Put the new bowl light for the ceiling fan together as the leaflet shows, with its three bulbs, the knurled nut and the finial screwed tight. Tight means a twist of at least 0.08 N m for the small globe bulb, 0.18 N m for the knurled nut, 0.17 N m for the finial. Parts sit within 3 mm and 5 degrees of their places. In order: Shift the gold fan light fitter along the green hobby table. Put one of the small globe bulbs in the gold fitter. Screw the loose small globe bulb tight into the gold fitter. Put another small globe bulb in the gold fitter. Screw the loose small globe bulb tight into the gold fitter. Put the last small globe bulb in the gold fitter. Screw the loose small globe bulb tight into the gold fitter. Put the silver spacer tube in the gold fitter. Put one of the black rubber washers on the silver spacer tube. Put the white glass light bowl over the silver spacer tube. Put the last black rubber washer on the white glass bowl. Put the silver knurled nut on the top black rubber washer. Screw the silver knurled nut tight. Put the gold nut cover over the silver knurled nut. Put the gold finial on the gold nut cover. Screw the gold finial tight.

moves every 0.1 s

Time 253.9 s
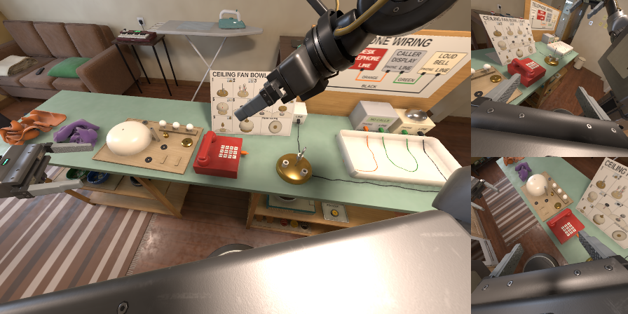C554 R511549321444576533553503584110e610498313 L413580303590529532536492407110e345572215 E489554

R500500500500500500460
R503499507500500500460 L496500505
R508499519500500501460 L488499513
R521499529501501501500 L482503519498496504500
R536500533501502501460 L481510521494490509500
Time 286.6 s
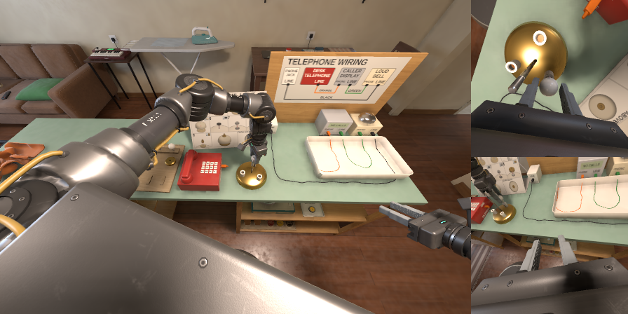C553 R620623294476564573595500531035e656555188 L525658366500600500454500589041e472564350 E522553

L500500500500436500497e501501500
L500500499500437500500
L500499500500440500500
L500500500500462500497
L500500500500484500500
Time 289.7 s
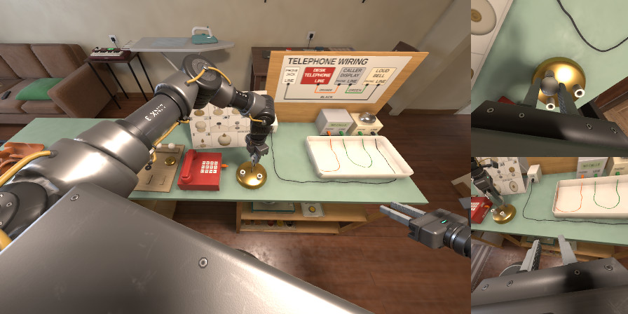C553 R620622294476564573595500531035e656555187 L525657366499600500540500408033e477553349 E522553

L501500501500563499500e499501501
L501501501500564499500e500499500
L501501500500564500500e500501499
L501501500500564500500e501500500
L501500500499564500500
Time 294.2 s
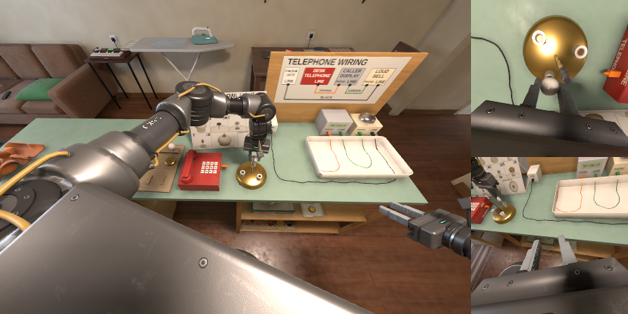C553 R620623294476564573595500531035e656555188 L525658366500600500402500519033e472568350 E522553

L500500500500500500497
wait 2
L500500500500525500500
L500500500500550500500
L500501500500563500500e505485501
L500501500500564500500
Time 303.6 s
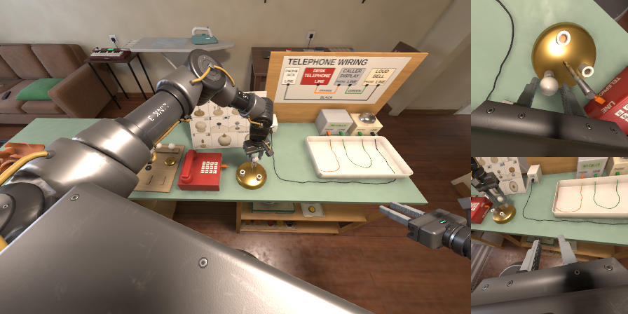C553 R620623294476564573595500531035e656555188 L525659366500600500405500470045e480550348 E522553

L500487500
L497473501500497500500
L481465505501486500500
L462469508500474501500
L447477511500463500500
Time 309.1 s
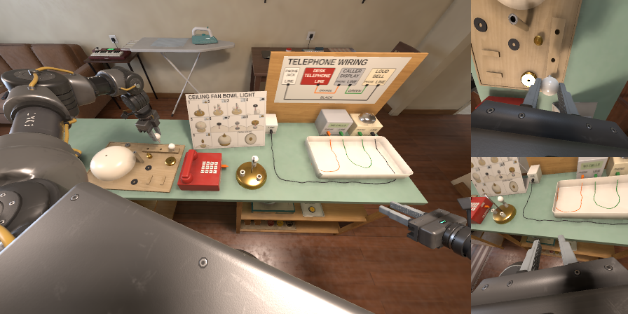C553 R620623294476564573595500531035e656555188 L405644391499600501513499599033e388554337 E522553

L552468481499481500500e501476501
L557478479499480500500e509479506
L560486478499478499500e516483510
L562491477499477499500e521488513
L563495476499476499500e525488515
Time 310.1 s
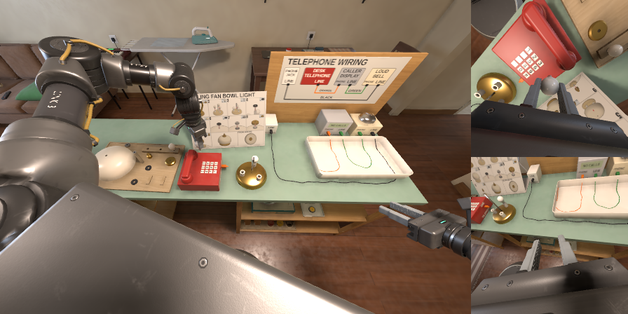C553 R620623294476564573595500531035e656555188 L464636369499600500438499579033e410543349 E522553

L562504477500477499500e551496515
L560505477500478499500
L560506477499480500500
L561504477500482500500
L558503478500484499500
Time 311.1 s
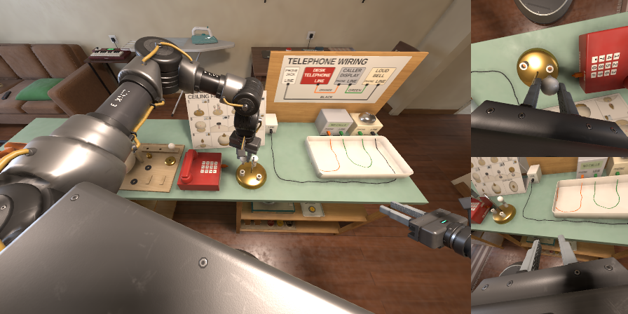C553 R620622294476564573595500531035e656555188 L511637351499600500409499541033e455545355 E522553

L499500501500500499500
hold
L500500500
hold
hold
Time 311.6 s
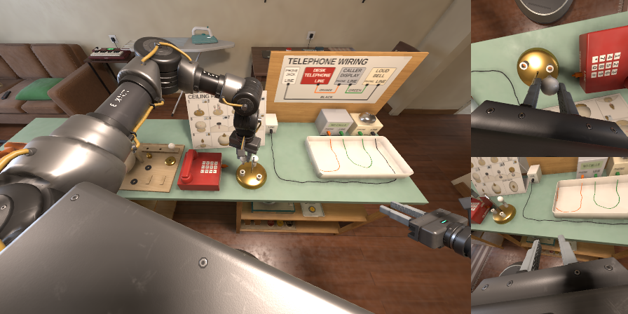C553 R620622294476564573595500531035e656555188 L511637351500600500409500541033e455545355 E522553

L500512501
L499525502500500501500
L499535502
L500535502
L500529500
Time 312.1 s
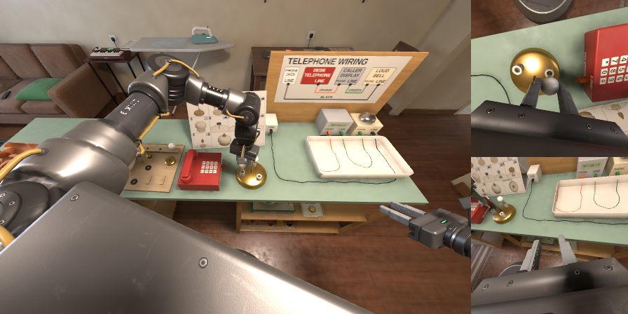C553 R620622294476564573595500531035e656555187 L511649352499600500409499541033e457554354 E522553

L500520500
L499513500
L499511500
L500507500
hold
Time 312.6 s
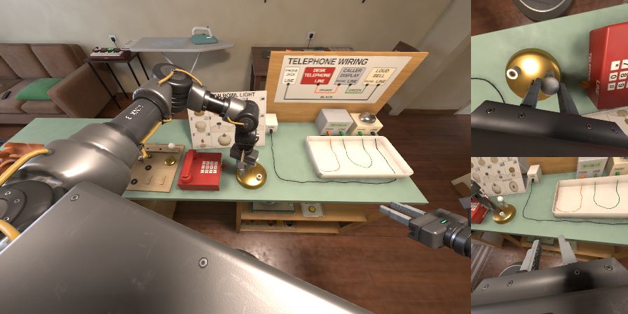C553 R620622294476564573595500531035e656555188 L511656352499600500409499541033e458559354 E522553

hold
L500501500500524500500e505493500
L500501500499549500500
L500501500499563500500e509485500
L500501500499564500500
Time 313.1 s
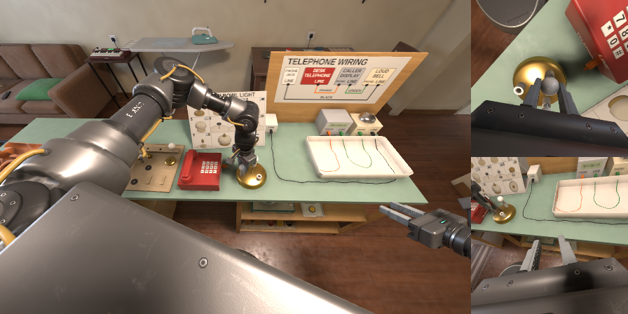C553 R620623294476564573595500531035e656555188 L511657352499600500452500588033e459556354 E522553

L500501500500564500500
L500501500500564500500e509486499
L500501500500564500500
L500501500500564500500
L500501500500564500500e504496499
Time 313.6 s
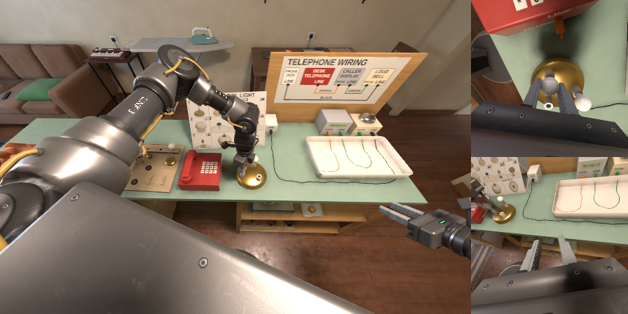C553 R620623294476564573595500531035e656555188 L511658352500600500558500582033e463550354 E522553

L500501500500564500500e501499500
L500500500500563500500e500501500
L500500501500563500500e500501500
L500500501500564500500
L500500501500564500500e499503500
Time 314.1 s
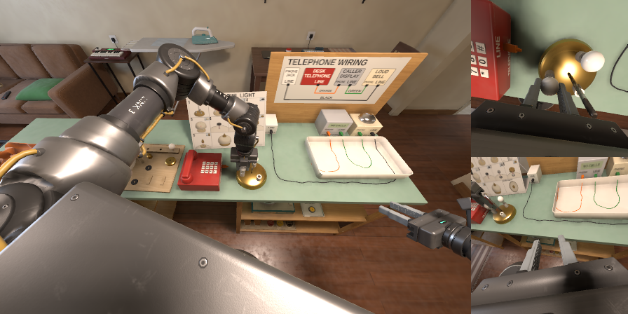C553 R620623294476564573595500531035e656555188 L511658351499600500599501484033e464549353 E522553

L500501501500563500500
L500501501499563500500e500501500
L501501501499564500500e501500500
L501500501500564500500e500501500
L501500501500564499500e499501500
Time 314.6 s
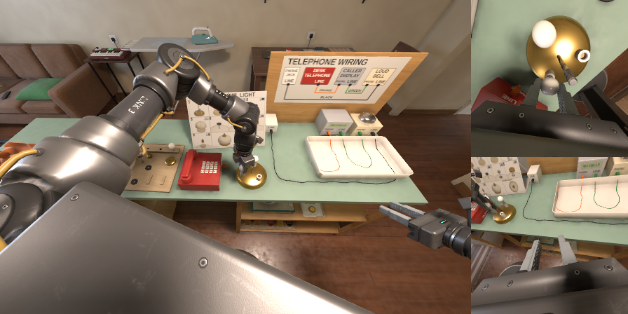C553 R620623294476564573595500531035e656555188 L510657352499600500530501405033e464549353 E522553

L501500501499564499500e499500500
L501500501499564500500e500502500
L501500500500564500500e500502500
L501500500500564500500e498502501
L501500500499563500500
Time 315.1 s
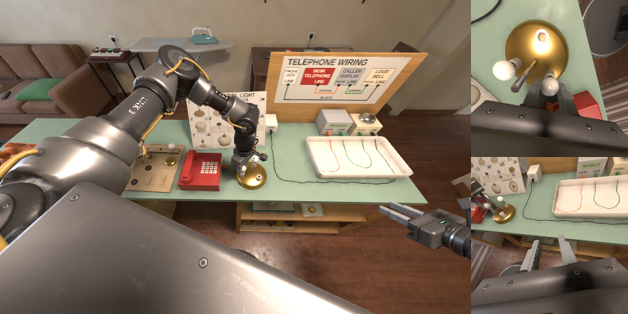C553 R620623294476564573595500531035e656555188 L510658352499600501435500424033e464550353 E522553

L501500500499563500500
L501500500499560500508
L501500500499538500500
L500499500500516500500
hold
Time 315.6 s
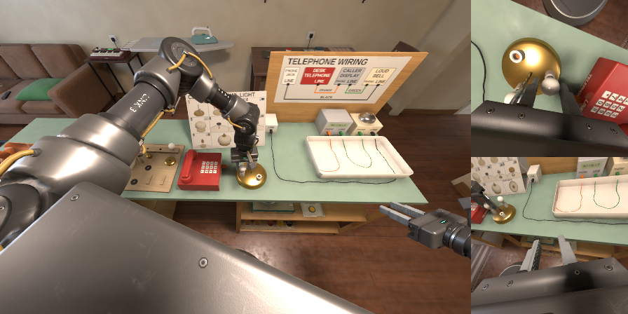C553 R620623294476564573595500531035e656555188 L511657352499600500400499492041e466546352 E522553

L499499500
hold
hold
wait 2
L500500500500475500500
L500500499500450500500
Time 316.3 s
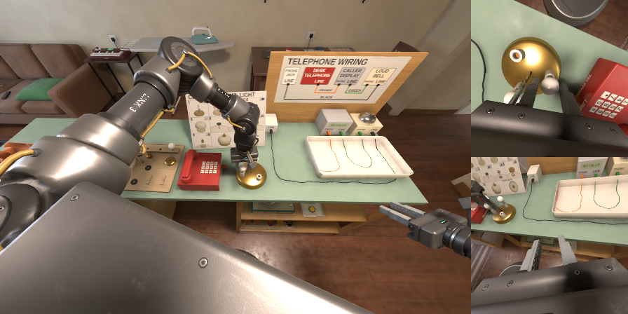C553 R620623294476564573595500531035e656555188 L511657352499600500402499482041e466546353 E522553

L500500499500437500500
L500501500500437500500
L500500500501437500500
L499500500501437500500
L500500499501437500500
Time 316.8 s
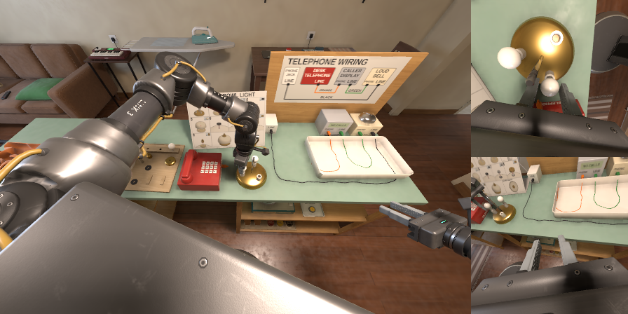C553 R620623294476564573595500531035e656555188 L511657351499600500473500404041e461554354 E522553

L499500500501437500500
L500500500500437500500e494510500
L500500500501436500500
L500500500501437500500
L500501500501436500500
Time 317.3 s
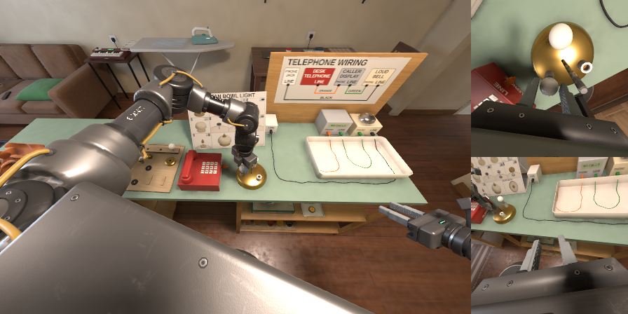C553 R620623294476564573595500531035e656555188 L511658351499600500574501433041e458561354 E522553

L500500501500436500500e496510500
L500500500500436500500e500502500
L499500500501437500500
L500499499501436500500e501498500
L499501499500436500500
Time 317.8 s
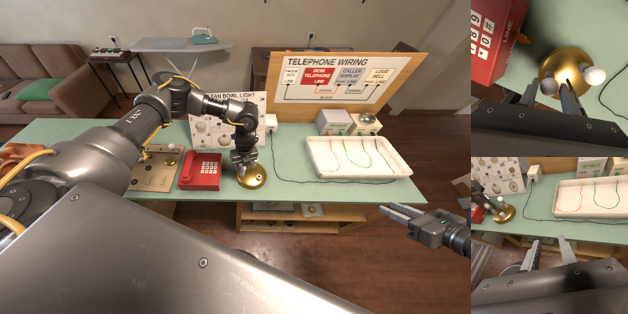C553 R620623294476564573595500531035e656555188 L510658352499600500593501537041e456564354 E522553

L501499500500437500500e502498500
L499501500500436500500e501499500
L500500500501437500500e501498500
L499500500501436500500e501500500
L500499500500437500500
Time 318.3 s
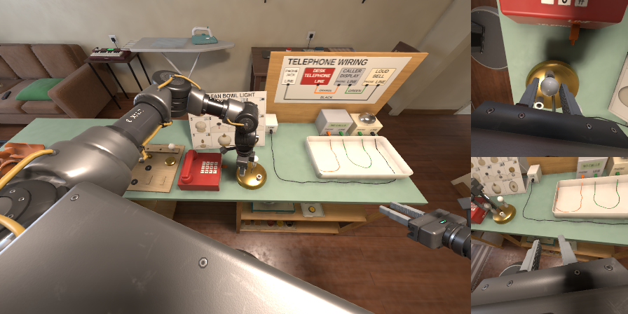C553 R620623294476564573595500531035e656555188 L511658352499600500508500600041e456563354 E522553

L500500500500437500500e501500500
L500500500500436500497e501500500
L500500500501437500500
L500500500500440500497
L500500499500461500500
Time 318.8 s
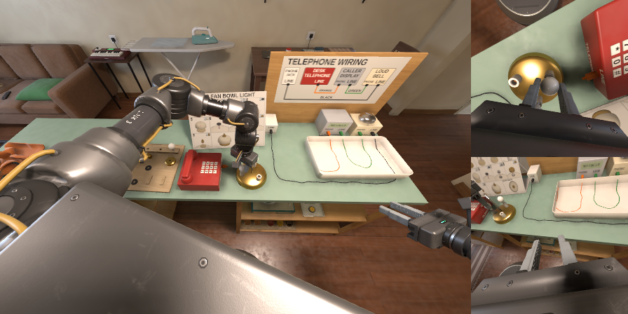C553 R620623294476564573595500531035e656555188 L511657352499600500416499554035e456566354 E522553

L500500500500483500497
hold
hold
hold
hold
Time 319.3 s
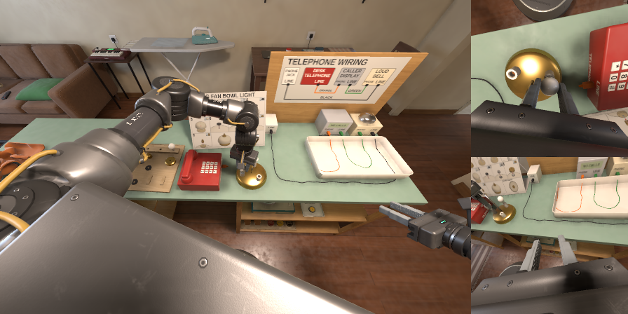C553 R620623294476564573595500531035e656555188 L511657352499600500409499540033e456567353 E522553

L501500499500525500500e502491501
L501500499500550500500
L500500499499563500500
L500500500499563500500
L500500500499563500500e505487501
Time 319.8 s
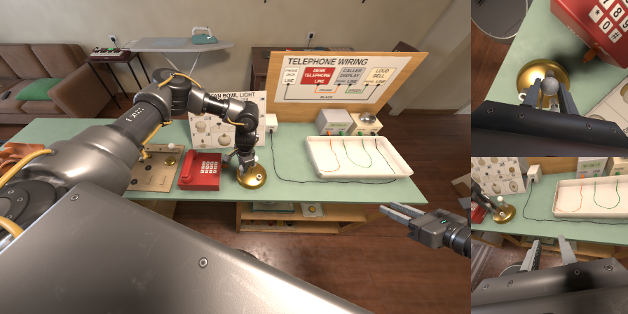C553 R620623294476564573595500531035e656555188 L511657352499600500463500593033e457562354 E522553

Re500500500 L500500500500563500500
L500500500500564500500
L500500500499563500500
L500500500499563500500
L500500501500564500500e509484499
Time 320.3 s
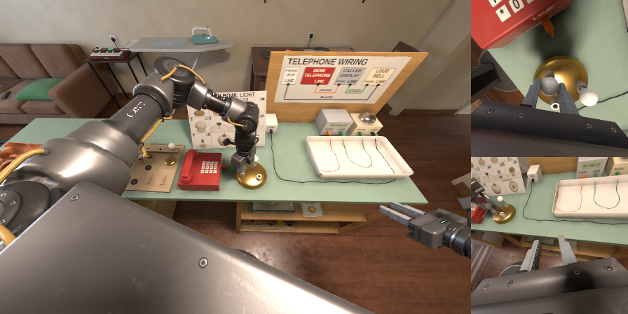C553 R620622294476564573595500531035e656555188 L511657352499600500574501567033e460556354 E522553

L500500501500564500500
L500500501500564500500
L500500501500564500500
L500500501500563500500e505492499
L500500501500563500500e504495499
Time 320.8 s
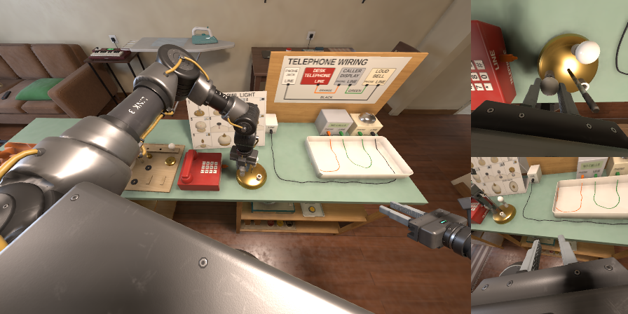C553 R620623294476564573595500531035e656555188 L511658351499600500593501463033e464550353 E522553

L500500501500563500500e500500500
L501500501499563500500
L501500501499563500500e500502500
L502500501500564500500e499502501
L502500500500563499500e499503500
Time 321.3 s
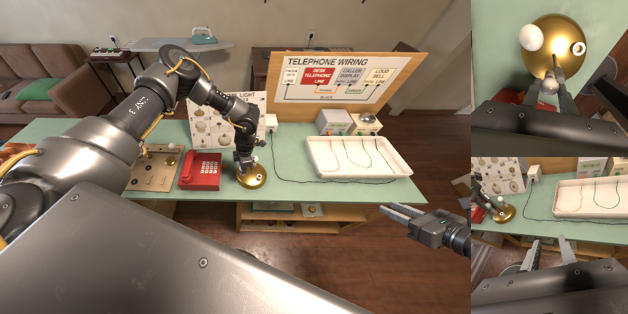C553 R620623294476564573595500531035e656555188 L511658352499600500508500400033e464550353 E522553

L502500500499563499500e499502500
L501500500499564500500
L501500500499563500500e500501500
L501500499499564500500
L501500499499563500500
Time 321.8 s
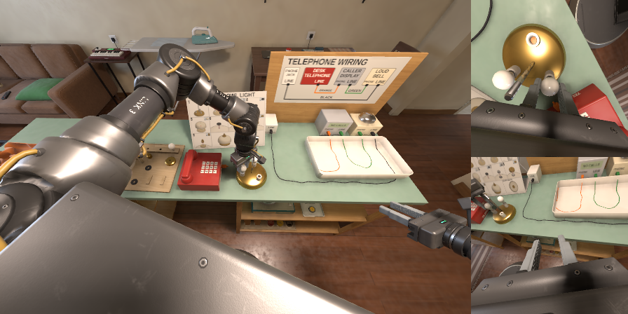C553 R620623294476564573595500531035e656555188 L511658352499600500414499448033e464549353 E522553

L501500499499560500508
L500500499499539500500
hold
L499499500500503500500
hold
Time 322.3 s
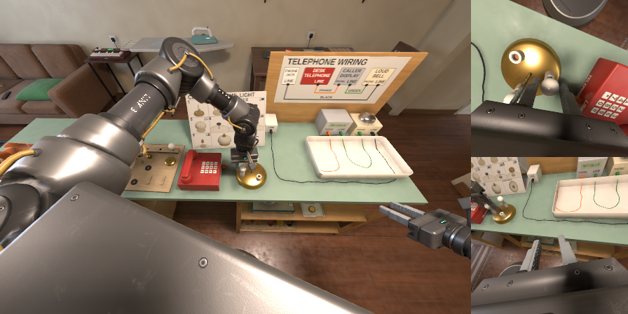C553 R620623294476564573595500531035e656555188 L511658352499600500400499492041e466546352 E522553

hold
L500500500
hold
hold
hold
L499500500500475500500
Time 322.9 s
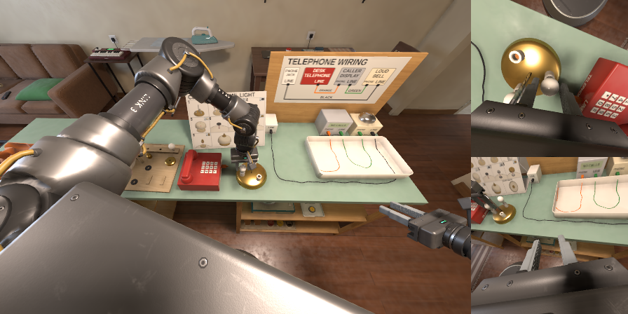C553 R620623294476564573595500531035e656555188 L511658352499600500400499492041e467546352 E522553

L500500500500450500500
L500501500501437500500
L500501500501437500500
L500500500501437500500
L499500501501437500500
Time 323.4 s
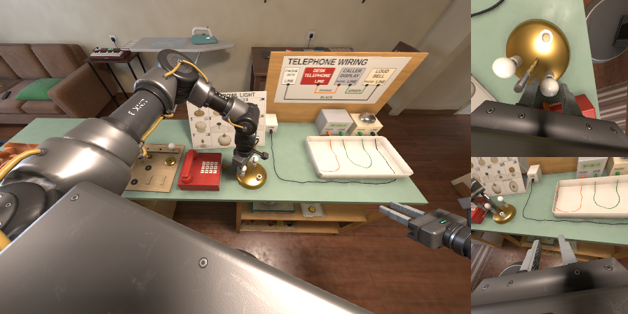C553 R620623294476564573595500531035e656555188 L511658352499600500452500412041e462553354 E522553

L499500500500437500500
L500500500501437500500
L500500500501437500500
L500500500501436500500e495511500
L500500500501436500500
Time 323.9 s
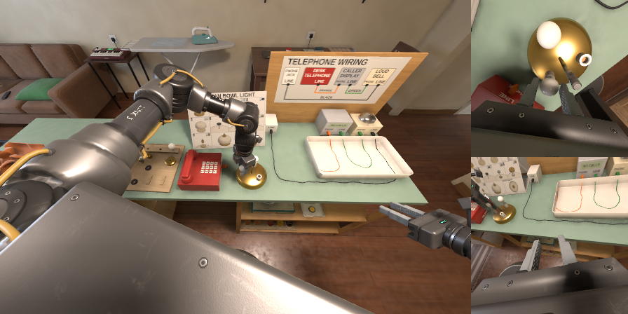C553 R620623294476564573595500531035e656555188 L511658352499600500548501412041e458560354 E522553

L500500499501436500500
L499500500500437500500
L499500500500437500500e498502500
L500500500501437500500
L501500500501437500500e502498500
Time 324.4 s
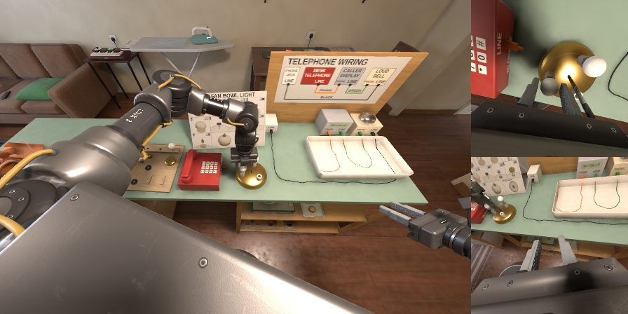C553 R620622294476564573595500531035e656555188 L511658352499600500599501515041e457564354 E522553

L500500499500436500500e500500500
L500499500500437500500e500500500
L499500500501436500500e500500500
L500500500501436500500e501500500
L500500500500437500500e502499500
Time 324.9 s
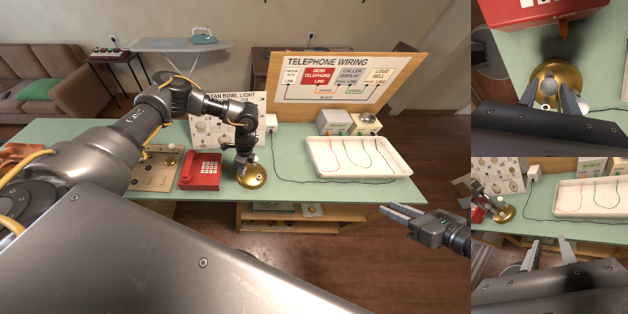C553 R620623294476564573595500531035e656555188 L511658352499600500530500595041e457564354 E522553

L500500500500437500500e500501500
L500500500500436500500e501499500
L500500499500437500497e500502500
L500499500501436500500
L499500500501441500497
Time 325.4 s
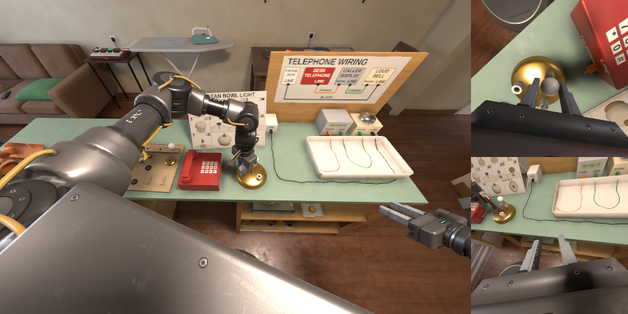C553 R620623294476564573595500531035e656555188 L511658352499600500428499569038e456565354 E522553

L499500500500462500500
L500501500500484500497
L500500500
L500500500500500500497
hold
hold
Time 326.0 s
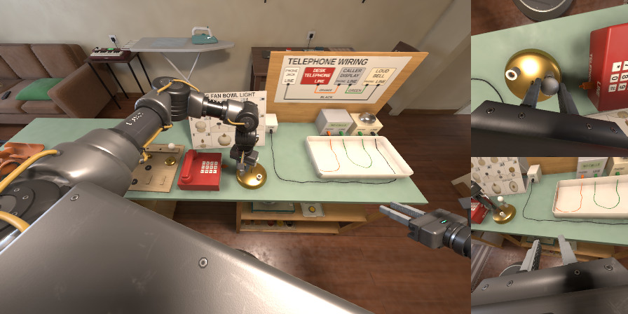C553 R620622294476564573595500531035e656555188 L511658352499600500409499540033e455567353 E522553

hold
L500500500500525500500e502491501
L500500500500550500500
L500501500499562500500
L500501500499563500500
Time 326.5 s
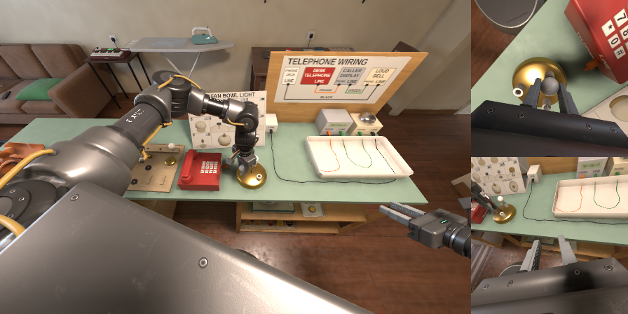C553 R620622294476564573595500531035e656555188 L511658352499600500452500588033e456564354 E522553

L500500500500563500500e507486501
L500500500500563500500
L500500500499564500500
L500500500499564500500e508486500
L500500500500563500500
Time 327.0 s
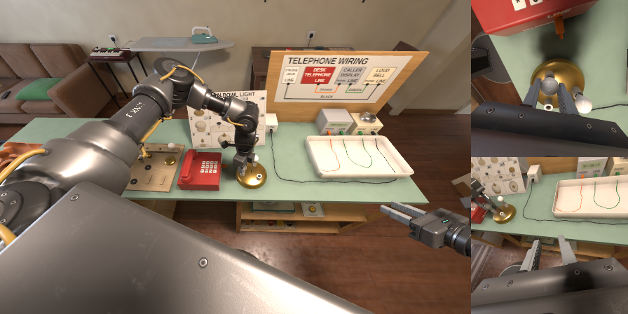C553 R620622294476564573595500531035e656555187 L511657352499600500548501588033e459556354 E522553

L500500500500564500500
L500500500500564500500
L500500500500563500500e509484499
L500500500500564500500
L500500500499563500500e505493499
